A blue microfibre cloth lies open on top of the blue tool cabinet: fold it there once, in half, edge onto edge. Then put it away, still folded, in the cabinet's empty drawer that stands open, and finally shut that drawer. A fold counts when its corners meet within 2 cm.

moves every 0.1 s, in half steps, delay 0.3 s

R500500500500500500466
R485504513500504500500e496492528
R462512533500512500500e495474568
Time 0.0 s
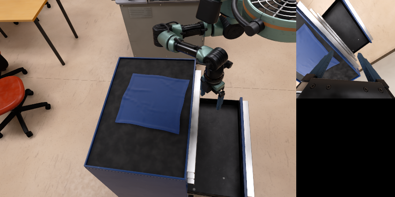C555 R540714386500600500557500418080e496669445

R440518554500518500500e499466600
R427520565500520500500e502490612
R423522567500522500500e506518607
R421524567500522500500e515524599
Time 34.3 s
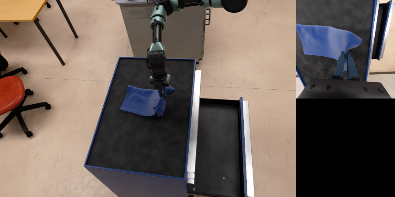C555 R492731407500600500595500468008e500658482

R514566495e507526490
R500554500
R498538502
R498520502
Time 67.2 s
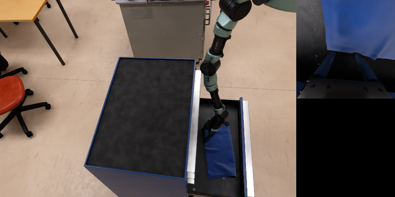C555 R542850410466594500501500400066e549724444

hold
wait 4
R502488500
R504476500
R504470500
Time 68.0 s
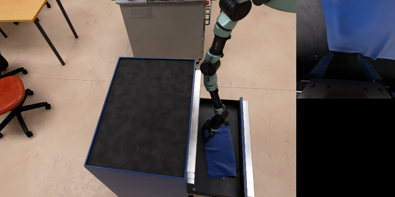C555 R542850410466594500501500400079e549724444

R504470500
R502482500
hold
R500500500
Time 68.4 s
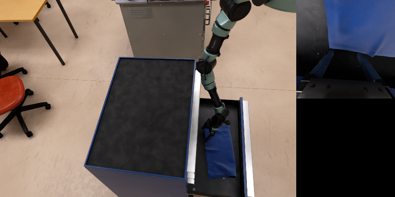C555 R543846410466594499501500400079e543723447

hold
R504496498
R527480494500502496500
R551462490499506492500
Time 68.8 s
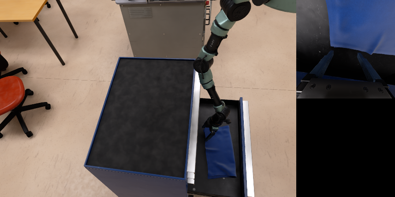C555 R543843410466594500501500400079e541722448

R569448487499508488500
R577442485499508488500
R581442484499508488500e494498500
R585448482499508488500
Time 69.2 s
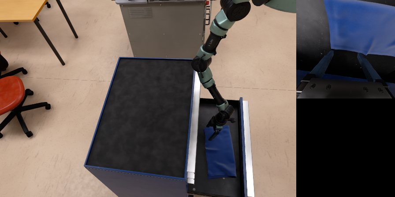C555 R551837409470595500498499400079e539721449

R590468480499508492500
R598486481500508496500
R600496479500508498500
R600500479500506498500
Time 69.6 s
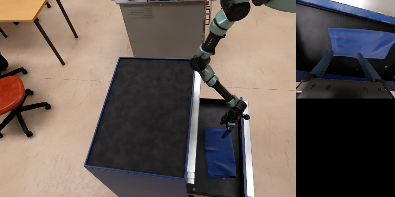C555 R569825405479598500492499400079e538721450

R600500479500506498500
R598502481500506498500
R591506486500506498500
R583512488500506498500e640484510
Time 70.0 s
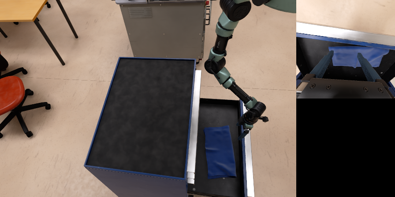C555 R591824400481598502487500401079e555727448

R559532486e604474475
R529558486e572472449
R504560494
R486542499
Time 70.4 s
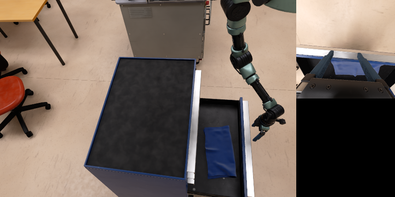C555 R611827398483598504482501402079e587727452

R472524504
R462510505
R453502509500500502500
R441500510501500508500
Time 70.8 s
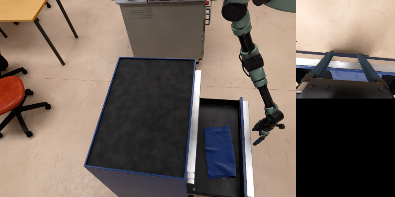C555 R611838397483598504482501402079e597722442

R429500513501500512500
R423502515503500514500
R411502516503500516500
R403502517503500516500
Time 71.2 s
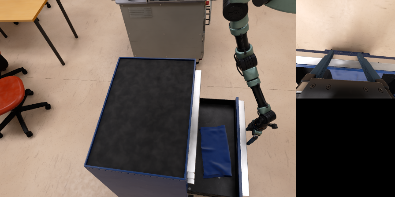C555 R601838399480598504482500402079e591725446

R396500519505500518500
R396500521505500518500
R396500521503500520500
R396500521503500520500e444502498
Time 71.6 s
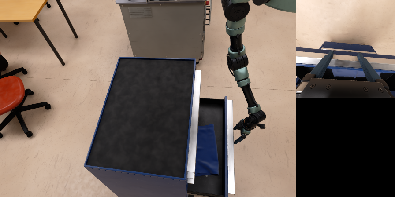C555 R583838402470595506482500402079e582727450

R398500519505500518500e458500499
R404500519505500516500e466498500
R415500518503500516500e472498498
R425500515503500514500
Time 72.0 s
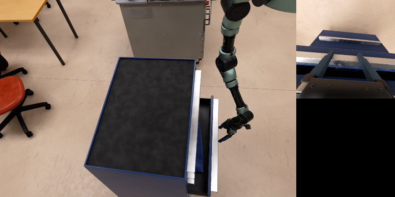C555 R562839406457590508482500402079e569728451

R437498512503500510500
R447498510501500510500
R459498509501500508500
R470498506502500506500
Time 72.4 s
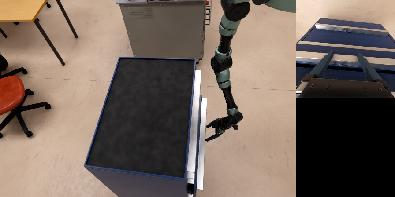C555 R544839409448585510482500402079e563728450

R482500505
hold
hold
hold
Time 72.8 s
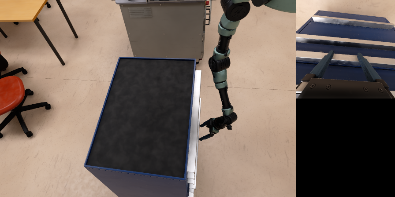C555 R536839411444582510482500402079e561728450

hold
R527494494
R553486490
R567474487
R569460487
R565446489
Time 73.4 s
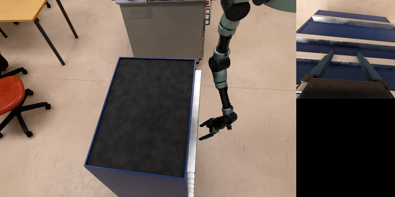C555 R538838410444582510482500402079e562728450

R555438492
R545444493
R532456494
R516476497
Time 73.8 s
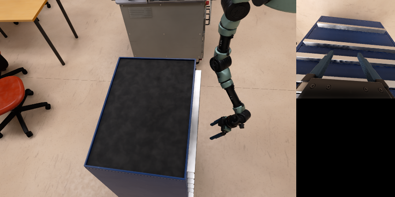C555 R553829407444582510482500402079e562728451

R504492500
hold
hold
hold
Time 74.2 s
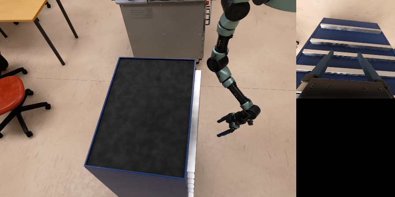C555 R561820406444582510482500402079e559727452

hold
hold
R500502498
hold
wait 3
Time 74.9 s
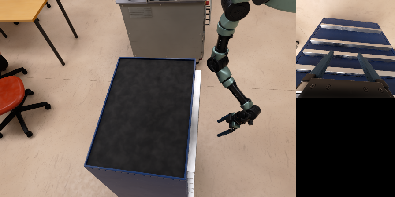C555 R561820406444582510482500402079e559728452

hold
hold
hold
hold
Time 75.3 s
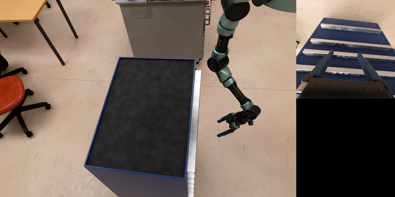C555 R561820406444582510482500402079e560728452

hold
hold
hold
hold
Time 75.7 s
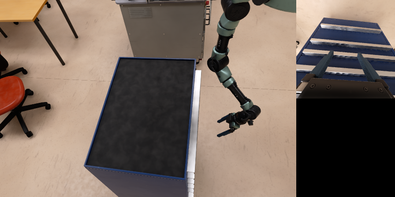C555 R561820406444582510482500402079e560728452

done
